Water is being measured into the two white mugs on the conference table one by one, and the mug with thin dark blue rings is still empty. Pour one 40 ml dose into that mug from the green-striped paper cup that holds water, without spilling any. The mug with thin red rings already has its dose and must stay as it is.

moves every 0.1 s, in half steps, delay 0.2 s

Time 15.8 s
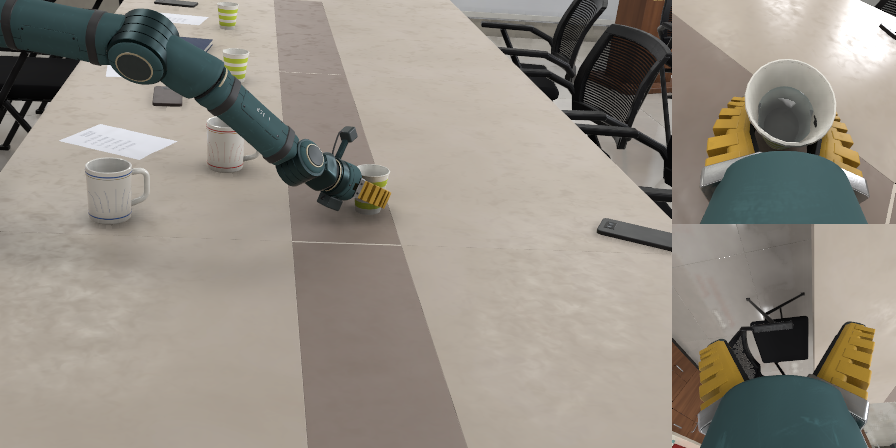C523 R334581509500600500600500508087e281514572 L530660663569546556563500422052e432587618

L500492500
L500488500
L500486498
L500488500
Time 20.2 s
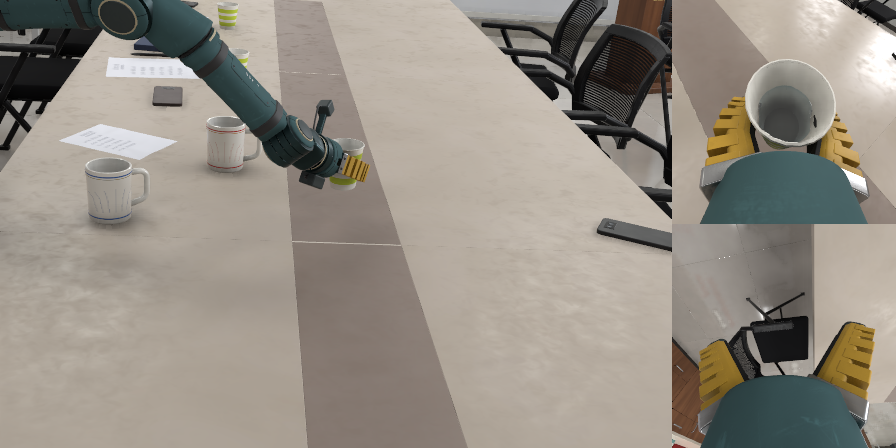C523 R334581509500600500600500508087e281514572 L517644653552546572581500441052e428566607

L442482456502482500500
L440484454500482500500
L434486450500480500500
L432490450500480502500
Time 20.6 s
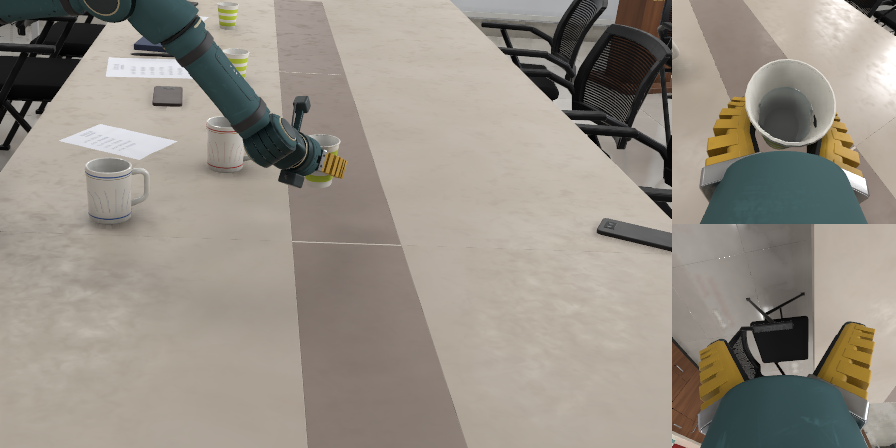C523 R334581509500600500600500508087e281514572 L504640643542545579588500453052e424558601

L432492450500482502500
L426494449500480500500
L424494453500480500500e481476481
L424496453500480500500
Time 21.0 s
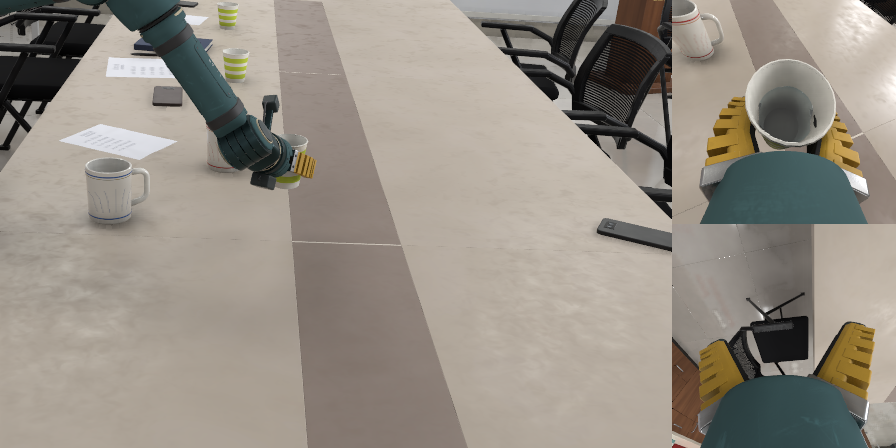C523 R334581509500600500600500508087e281514572 L491638634532546583593500464052e419551594

L424496455500482500500
L421498457500482500500
L421500461500482502500
L421502465498482502500
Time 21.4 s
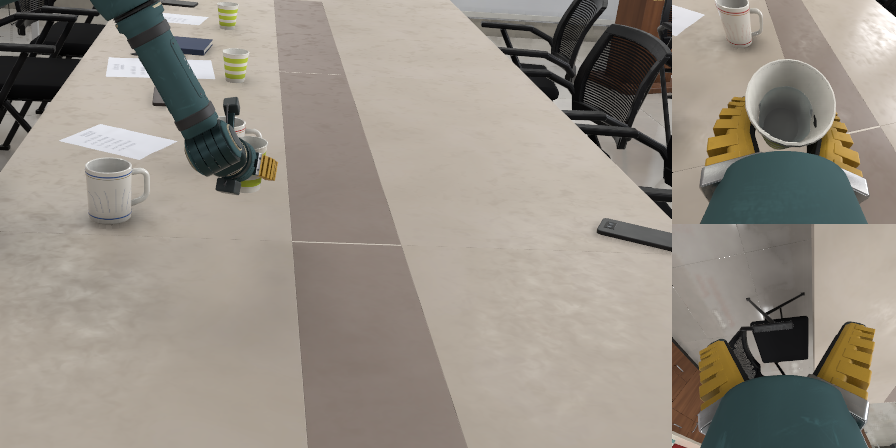C523 R334581509500600500600500508087e281514572 L473636622519546587598500478052e414546590

L425504469496482500500
L427504471492482500500
L429504475490482502500
L431502481488484502500
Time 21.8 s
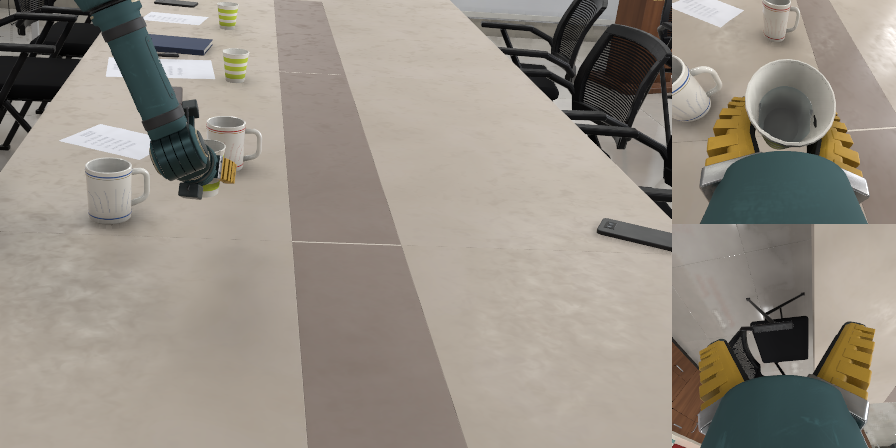C523 R334581509500600500600500508087e281514572 L456637614508548588600500491052e410542586

L432502486488484500500
L438502490486486499500
L442504494486486499500
L448504498486486499500
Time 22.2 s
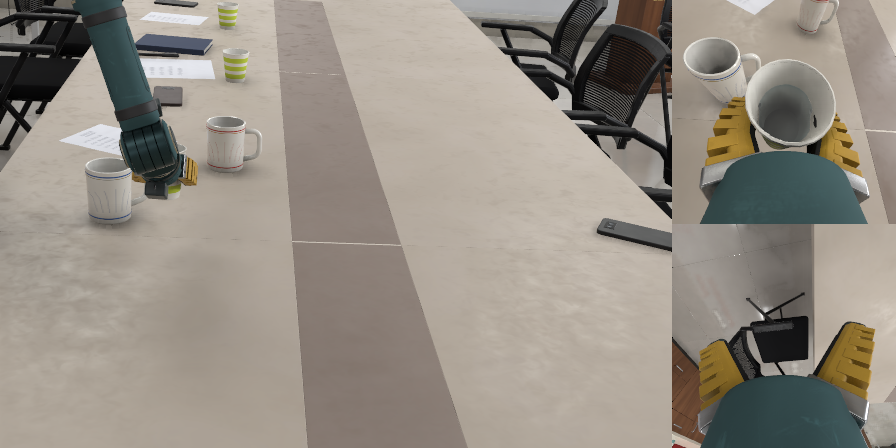C523 R334581509500600500600500508087e281514572 L440637610497555584600500503052e406536587

L454504500486488499500
L458502502486490499500
L460502505486490497500
L466502505488492498500
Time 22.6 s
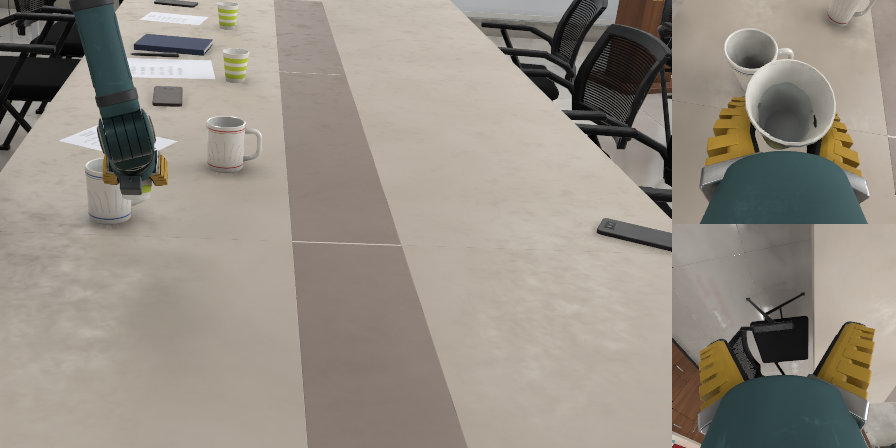C523 R334581509500600500600500508087e281514572 L430638609491562578599500511052e404530590

L470500505488494500500
L476500505490494500500
L482502505492494498500
L488502506
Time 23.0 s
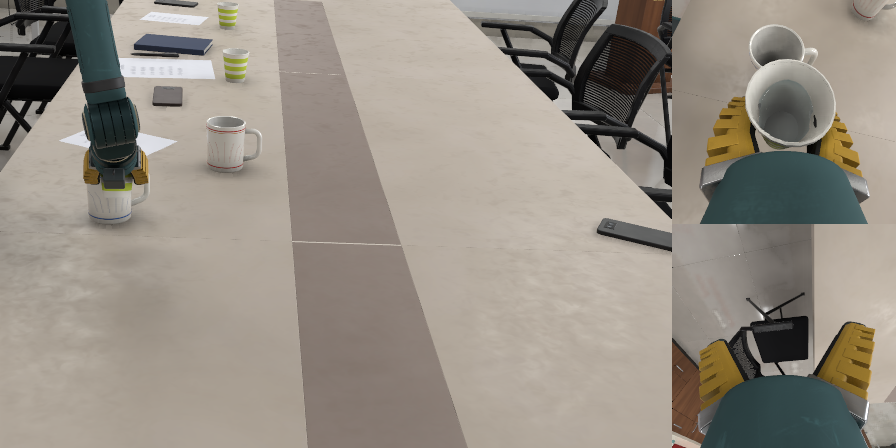C523 R334581509500600500600500508087e281514572 L422639610487570571598500518052e402526593

L494500504496498500500
hold
hold
L498500500
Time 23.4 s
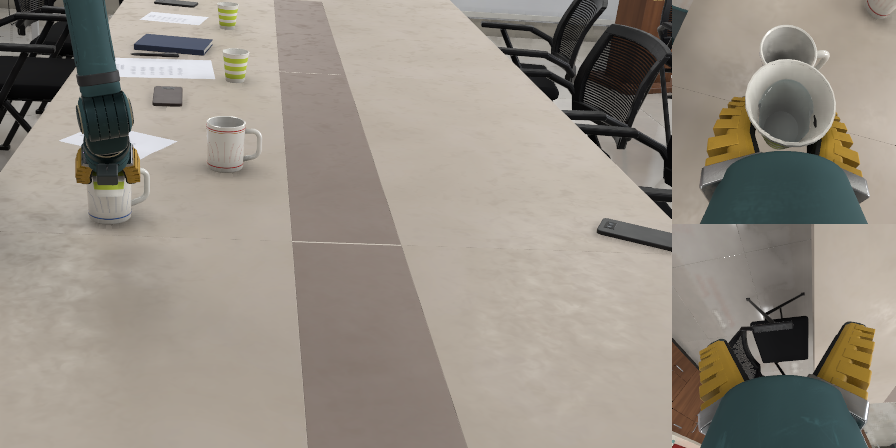C523 R334581509500600500600500508087e281514572 L418639611486573566598500521052e402524595

hold
L500500500
hold
hold
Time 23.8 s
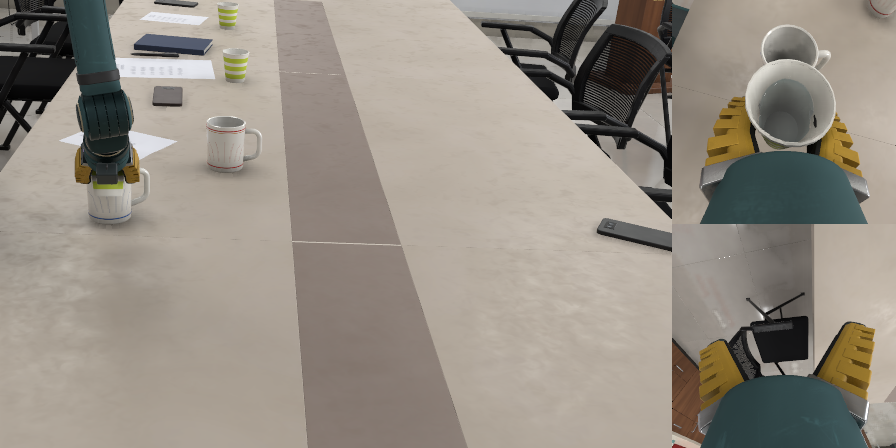C523 R334581509500600500600500508087e281514572 L418639611485574566598500521052e402523596

hold
hold
hold
hold
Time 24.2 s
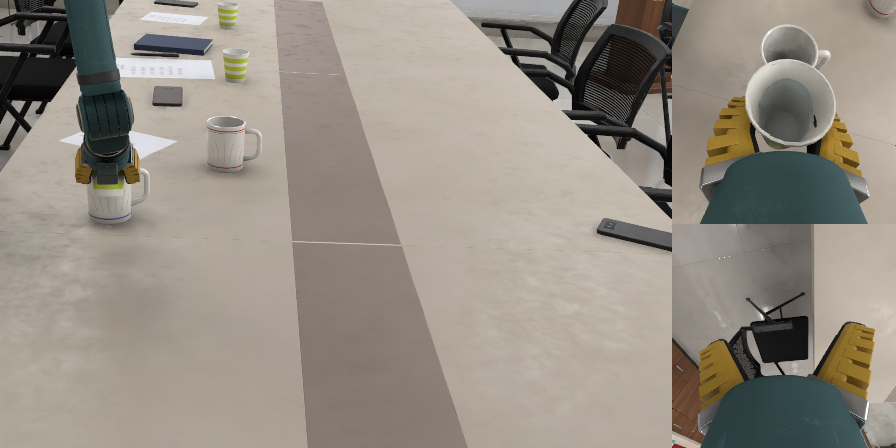C523 R334581509500600500600500508087e281514572 L418639611485574566598501521052e402524596

hold
L500498502
L500498502498500498500
L500498504494500498500
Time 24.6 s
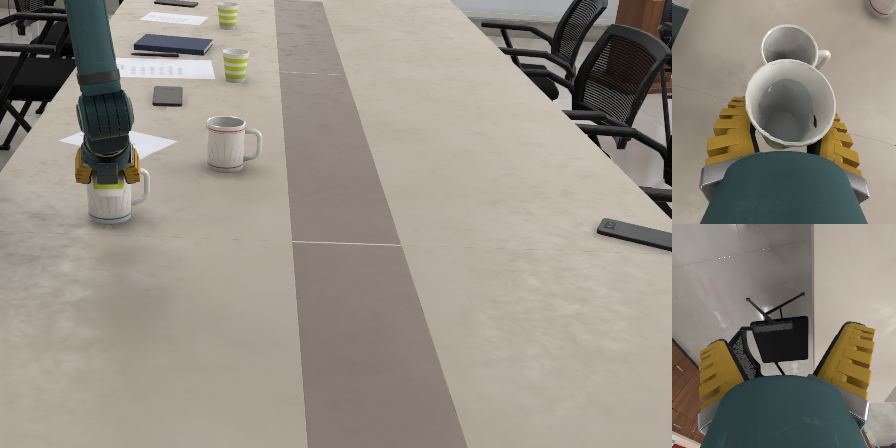C523 R334581509500600500600500508087e281514572 L418639611485574566598500521052e402524596

L498498506492500498500
L498498508490500498500
L498498508488500498500
L498498508486500497500
